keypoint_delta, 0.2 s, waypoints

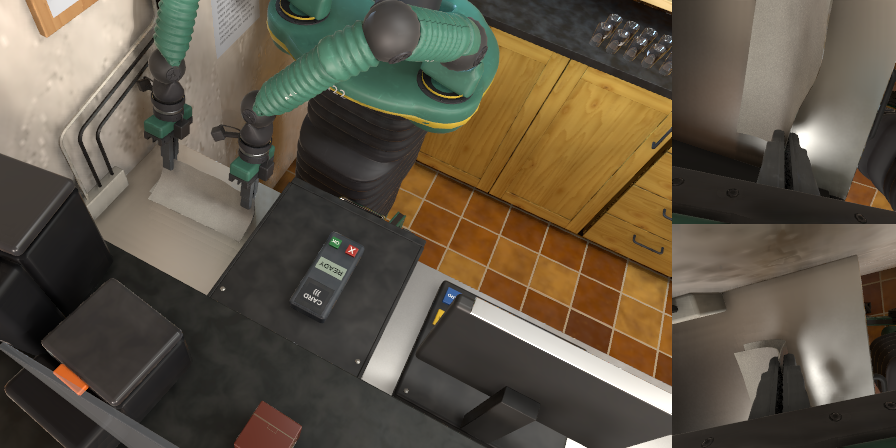R -281 1010 784, -9 98 -18, 45 20 87, 3. L -90 1010 687, -10 98 -17, 44 20 87, 3. Base. Camera 1966, 10 84 53, 99 -11 0

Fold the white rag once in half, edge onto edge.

R507521514498499496502500504 L507520514502500504498498497 B500500500
